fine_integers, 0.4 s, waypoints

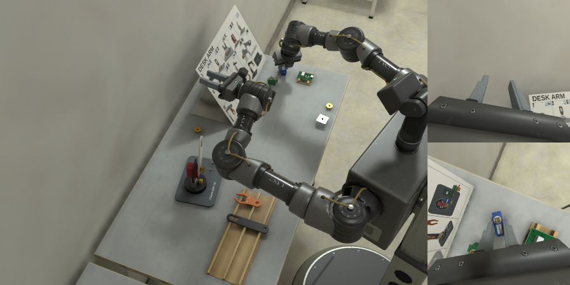R 736 -431 42, 28 -21 -94, -61 -79 0, 20. L 726 76 380, 98 20 4, 21 -95 -25, 44. Base. Camera -153 1034 1657, 42 -46 -78, -77 -64 -3
73620,-43059,4166,28244,-9546,5086,1951,72592,7592,38000,-19770,470,-19990,4367,0,0,0

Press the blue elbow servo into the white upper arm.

73654,-43081,4831,28242,-9547,5094,0,73096,7515,36514,-20672,-14,-20483,367,0,0,1
